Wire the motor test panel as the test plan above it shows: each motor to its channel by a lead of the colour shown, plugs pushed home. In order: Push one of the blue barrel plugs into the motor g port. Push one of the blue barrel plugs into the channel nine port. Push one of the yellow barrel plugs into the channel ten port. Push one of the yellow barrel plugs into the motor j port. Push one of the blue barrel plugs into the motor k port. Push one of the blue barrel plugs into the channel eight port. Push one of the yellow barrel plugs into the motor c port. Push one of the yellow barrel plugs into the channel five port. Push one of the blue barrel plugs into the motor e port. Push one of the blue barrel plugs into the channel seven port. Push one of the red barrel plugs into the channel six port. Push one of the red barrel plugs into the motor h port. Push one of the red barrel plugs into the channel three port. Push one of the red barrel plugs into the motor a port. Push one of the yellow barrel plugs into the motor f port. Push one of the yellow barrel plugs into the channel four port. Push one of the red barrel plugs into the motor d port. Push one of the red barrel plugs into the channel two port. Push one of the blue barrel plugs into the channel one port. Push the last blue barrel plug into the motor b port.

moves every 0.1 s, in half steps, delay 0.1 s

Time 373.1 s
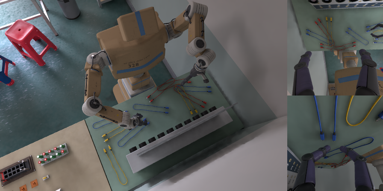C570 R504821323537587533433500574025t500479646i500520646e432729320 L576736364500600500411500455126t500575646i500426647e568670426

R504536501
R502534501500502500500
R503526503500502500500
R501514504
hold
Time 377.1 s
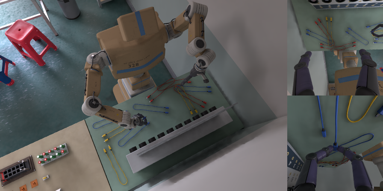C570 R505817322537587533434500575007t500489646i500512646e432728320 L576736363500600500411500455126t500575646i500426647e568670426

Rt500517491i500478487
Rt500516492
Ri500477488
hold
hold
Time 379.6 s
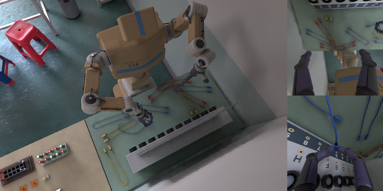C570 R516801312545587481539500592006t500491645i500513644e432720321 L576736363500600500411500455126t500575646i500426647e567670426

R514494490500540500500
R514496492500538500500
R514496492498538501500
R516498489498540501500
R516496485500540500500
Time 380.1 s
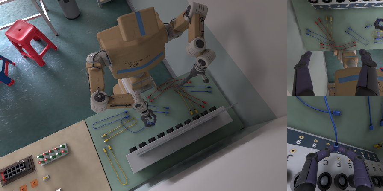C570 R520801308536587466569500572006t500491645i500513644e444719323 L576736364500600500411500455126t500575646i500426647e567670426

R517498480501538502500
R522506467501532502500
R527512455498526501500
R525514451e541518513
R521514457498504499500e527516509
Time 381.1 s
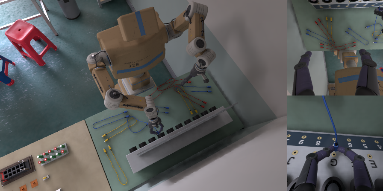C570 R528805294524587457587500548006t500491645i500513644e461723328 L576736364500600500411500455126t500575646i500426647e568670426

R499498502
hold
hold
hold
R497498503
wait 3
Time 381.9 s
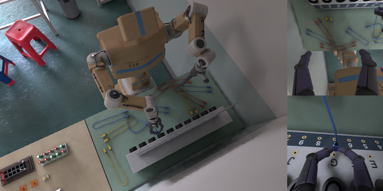C570 R528805294524587458588500548006t500491645i500513644e461723328 L576736364500600500411500455126t500575646i500426647e568670426

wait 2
R503494489500498500500
R506494477501496502500
R509494474
R508494479
R508496483
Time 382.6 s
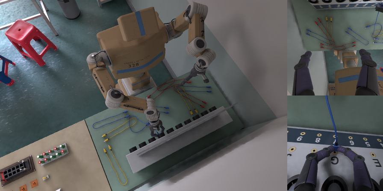C570 R530804290523588459587500550006t500491645i500513644e463723329 L576736364500600500411500455126t500575646i500426647e568670426

R506500486
R508500485
R510500485499500498500
hold
hold
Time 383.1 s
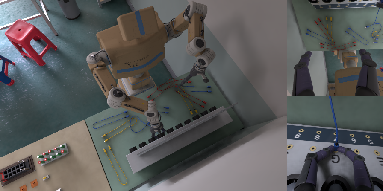C570 R531805287523588459587500550006t500491645i500513644e465725330 L576736364500600500411500455126t500575646i500426647e567670426

R504498499
R501498502
hold
hold
hold
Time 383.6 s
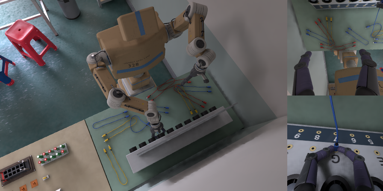C570 R531805287523588459587500550006t500491645i500513644e465725330 L576736364500600500411500455126t500575646i500426647e567670425

Rt500508496i500488495
Rt500501500i500499500
Rt500498500i500502500
Rt500496500i500504500
Ri500504500
Rt500498500
R497496505t500499500i500499500
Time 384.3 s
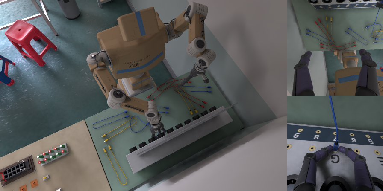C570 R531805286524588459587500550014t500486645i500516644e465725330 L576736363500600500411500455126t500575646i500426647e567670426

Rt500495500i500499500
Rt500494500i500501501
Rt500495501i500503502
R495488510t500497501
R486470523i500502501
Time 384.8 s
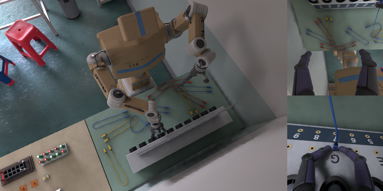C570 R531805287524588459587500550021t500481645i500518645e465725330 L576736364500600500411500455126t500575646i500426647e568670426

R477456542500498500500
R470454563
R467460566500490500500i500501500e462464492
R469474557501476502500e453472489
R474486541502466501500e450488485
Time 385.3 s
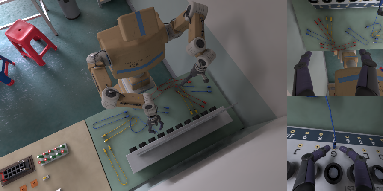C570 R526795298526587459585500553024t500479646i500520646e457717328 L576736364500600500411500455126t500575646i500426647e568670426

R482496524502464499500e450498485
R485500515500462500500
R487502512500460500500
R489502512500460500500
R489502512502462499500
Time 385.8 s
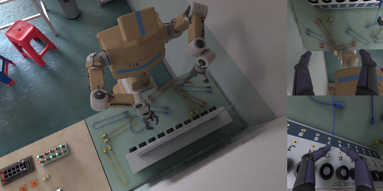C570 R521794305537588469563501578025t500479646i500520646e444715324 L576736364500600500411500455126t500575646i500426647e567670426

R488500510502462499500
R490500507500462500500
R490500507500462500500
R488498510500462500500
R489498512500460500500
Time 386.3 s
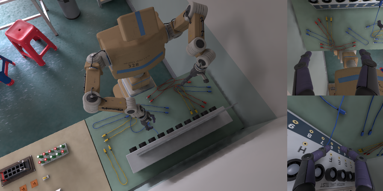C570 R519795307546588484532500595025t500479646i500520646e434717322 L576736364500600500411500455126t500575646i500426647e568670426

R491498511500462500500
R493498510499462498500e492498500
R493498510501462498500
R491498511500462500500
R490502509500462500500
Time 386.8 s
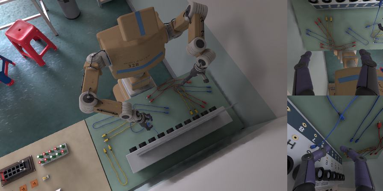C570 R517796310549587502496500600025t500479646i500520646e430717322 L576736363500600500411500455126t500575646i500426647e568670426

R490506509500462500500
R491508511500462500500
R493504510500470500500
R495500506500484500500
hold
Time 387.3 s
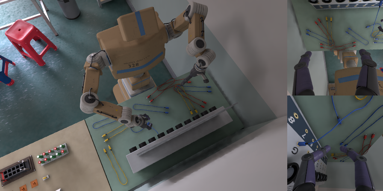C570 R514797312546587517464500593025t500479646i500520646e431718321 L576736363500600500411500455126t500575646i500426647e568670426

R501498502
hold
R497500505500492500500t500505500i500496500
R494506508500478500500
R491512511500466500500t500505500i500496500
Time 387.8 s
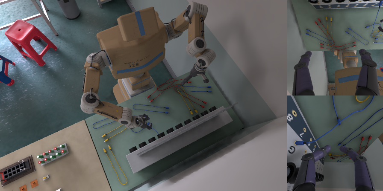C570 R514798312545587520458500591021t500482646i500519646e432718321 L576736364500600500411500455126t500575646i500426647e568670426

R493514510500462500500t500505500i500496500
R493522510500462500500t500505500i500496500
R493534510500462500500t500505500i500496500
R494552508500468500500t500505500i500496500
R497568505500482500500t500505500i500496500
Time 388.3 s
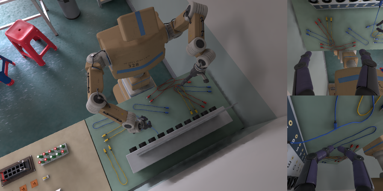C570 R511805315535587535430500571008t500489646i500513646e440720322 L576736363500600500411500455126t500575646i500426647e568670426

R498572507500492500500t500505500i500496500
R497562505t500504500i500495500
R497540503i500495500
R497518503i500495500
Rt500505500i500494500
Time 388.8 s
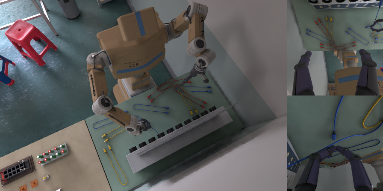C570 R511821315533587537426500567000t500494646i500509647e446730321 L576736363500600500411500455126t500575646i500426647e568670426

R501496502i500494499
Rt500505499i500493499
Rt500507497i500490496
Rt500516491i500476487
Rt500525484i500464476
Rt500530480i500457468
Rt500529480
hold
hold
hold
Ri500457468
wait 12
Rt500527482i500459470
Rt500514490i500473482
Rt500494498i500497495
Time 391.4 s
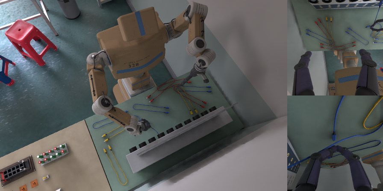C570 R511821315533587537426500567000t500498646i500507648e446731321 L576736364500600500411500455126t500575646i500426647e568670426

Rt500483500i500512499
Rt500484500i500514500
Rt500488501
hold
hold
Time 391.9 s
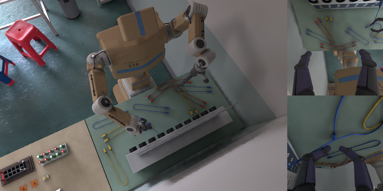C570 R511821315533587537426500567022t500480646i500519646e446731321 L576736364500600500411500455126t500575646i500426647e568670426

R499500502
R500512500
R501524498
R501532498
R501536498499502498500
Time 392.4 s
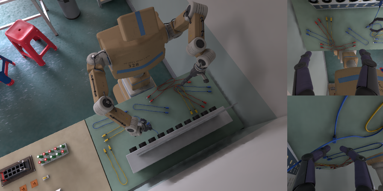C570 R511825315533587537426500567024t500479646i500520647e447733322 L576736364500600500411500455126t500575646i500426647e568670426

R504534501
R504522501
R501510502
hold
hold
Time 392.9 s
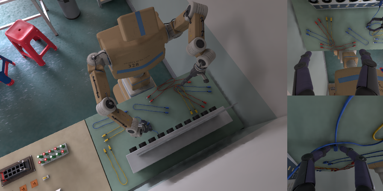C570 R512831314534587537426500567024t500479646i500520646e449739322 L576736364500600500411500455126t500575646i500426647e568670426

Rt500505500i500495500
hold
hold
Rt500505500i500495500
Rt500505500i500495500
Ri500495500
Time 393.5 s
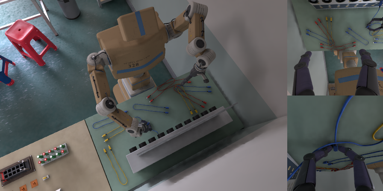C570 R512831314534587537426500568015t500484646i500515646e449739322 L576736364500600500411500455126t500575646i500426647e568670426

R499496502t500505500i500495500
Rt500507497i500489496
R497496505t500518491i500474486
R499496504t500521489i500470483
R501490502t500514494i500479490
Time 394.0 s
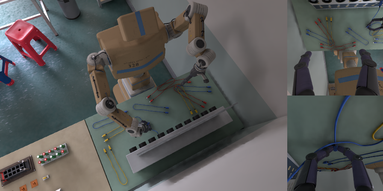C570 R512831314534587537426500568006t500489645i500512646e449739322 L576736363500600500411500455126t500575646i500426647e568670426

R499476502
R497460503
R497446505
R500444506
R499454502
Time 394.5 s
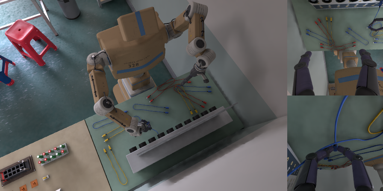C570 R512824314534587536426501568006t500489646i500512646e446733322 L576736363500600500411500455126t500575646i500426647e568670426

R501466502
hold
R499494502
hold
hold
hold
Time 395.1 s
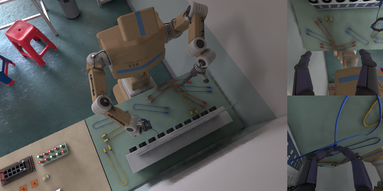C570 R511817314534587537426500568006t500489646i500512646e445729321 L576736364500600500411500455126t500575646i500426647e568670426

Rt500513495i500486493
Rt500521489i500480487
hold
Rt500519489
Rt500517491i500476487
Rt500516491i500475487
hold
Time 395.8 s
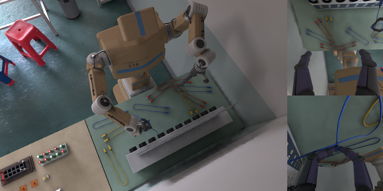C570 R511817314534587537426500568006t500493644i500515645e445729321 L576736364500600500411500455126t500575646i500426647e568670426

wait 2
R499474504
R499446504500502500500
R501424502500506500500
R501418498501510502500
R496430495501520502500
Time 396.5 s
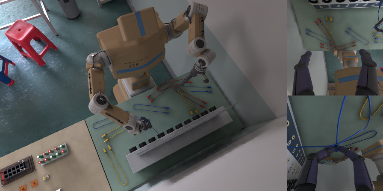C570 R512806314535587535428501570006t500493644i500515645e442723322 L576736364500600500411500455126t500575646i500426647e568670426

R491450490500530500500
R486470487500534500500
R483480486500536500500
R484488488500536500500
R484492488500536500500
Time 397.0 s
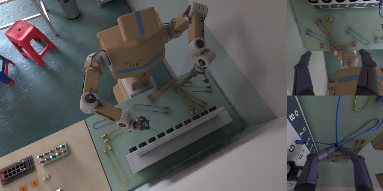C570 R509796310543587524452500587006t500493644i500515645e431718322 L576736363500600500411500455126t500575646i500426647e568670426

R484494488500538500500
R485496490500536500500
R485496490500538500500
R485496490500538500500
R485496490500536500500
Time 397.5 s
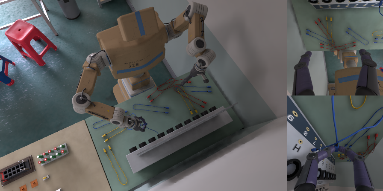C570 R505795306549587507485500599006t500493644i500515645e421719322 L576736363500600500411500455126t500575646i500426647e568670426

R485496490500536500500
R487494489500538500500
R486494487500538500500
R487496489500536500500
R487498489501536502500
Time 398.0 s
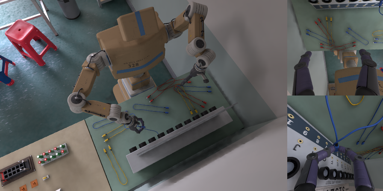C570 R501795301549587491519500598006t500493644i500515645e415720322 L576736363500600500411500455126t500575646i500426647e568670426

R488498489501538502500
R490498488498538501500
R488498489498538501500
R488498489500538500500
R490496488500536500500e520490498
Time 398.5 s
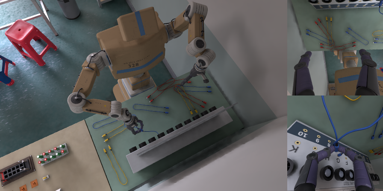C570 R498795297542587475552500586006t500493644i500515645e415720322 L576736363500600500411500455126t500575646i500426647e568670426

R490496488500536500500e527486499
R488498489501538502500
R487500489501538502500
R488504487498536501500
R491512484498536501500
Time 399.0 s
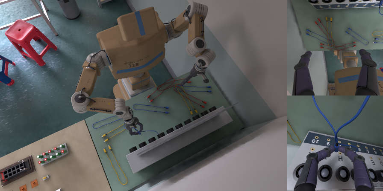C570 R494796292530587461580500561006t500493644i500515645e422718322 L576736363500600500411500455126t500575646i500426647e568670426

R498532478500532500500
R502550472500524500500
R507560473500514500500
R512562476
R512564478498500501500
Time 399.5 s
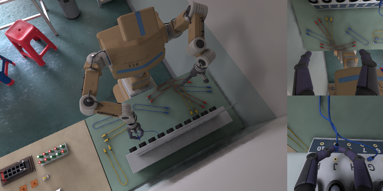C570 R494808285522587457590500545006t500493644i500515645e429724320 L576736363500600500411500455126t500575646i500426647e568670426

R510564478
R511554480e525532499
R510544485e523530502
R506522492e513516501
R502506499e506506500
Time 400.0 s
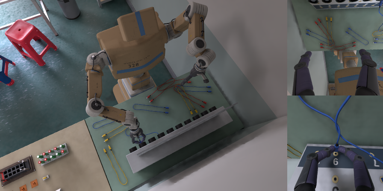C570 R497823280521587456590500544006t500493644i500515645e435734320 L576736363500600500411500455126t500575646i500426647e567670426

Re502500499
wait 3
R501496502
hold
hold
R505496490502496499500
R510496478502494501500
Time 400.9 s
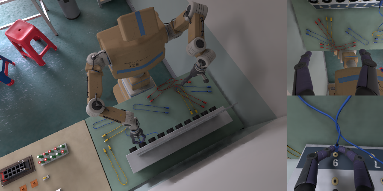C570 R498823279522587456589500545006t500493644i500515645e435734320 L576736363500600500411500455126t500575646i500426647e568670426

R510496476502496501500
R509496481
R508496483
R510498483
R510498483
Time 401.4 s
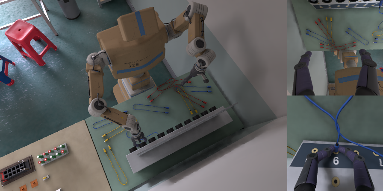C570 R500823274522588459588500547006t500493644i500515645e438735320 L576736364500600500411500455126t500575646i500426647e568670426

R511500480
hold
hold
R503498495
R501498498
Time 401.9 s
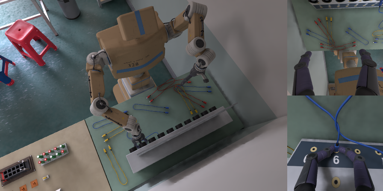C570 R501823272522588459588500548006t500493644i500515645e441736320 L576736364500600500411500455126t500575646i500426647e567670425

R501498498
hold
hold
Rt500508496i500487495
Rt500501500i500499500
Rt500498500i500502500
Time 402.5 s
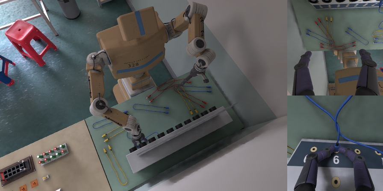C570 R501823272523588459588500547006t500493644i500515645e440736320 L576736364500600500411500455126t500575646i500426647e567670425

Rt500496500i500504500
Rt500496500
hold
Rt500494501i500500501
Rt500493501i500500501
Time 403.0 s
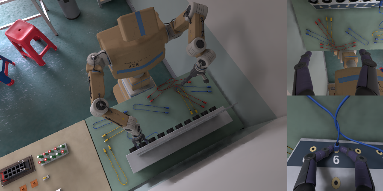C570 R501823271523588458588500547015t500488644i500519645e440736320 L576736363500600500411500455126t500575646i500426647e568670426

Rt500493501i500500501
Rt500496501i500501501
R496488509t500498501
R490470522
R483448534t500499500
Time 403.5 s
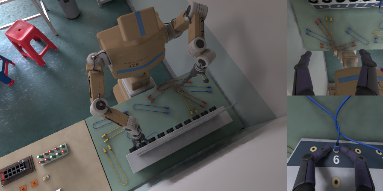C570 R501823272523588458588500547024t500480646i500520647e439735320 L576736363500600500411500455126t500575646i500426647e568670426

R477430544
R475418549
R471412552501502502500e471442506
R465422545501512502500e476446509
R458446535502524501500
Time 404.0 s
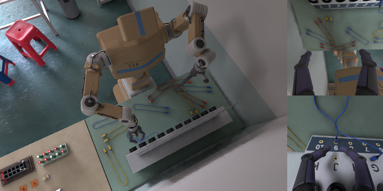C570 R495805283523588457588500547025t500479646i500520647e429723320 L576736364500600500411500455126t500575646i500426647e568670426

R453472526502532499500
R449492517500536500500e497486503
R448506513501538502500e505486503
R449510511501538502500e514480504
R451512512501538502500e514482504
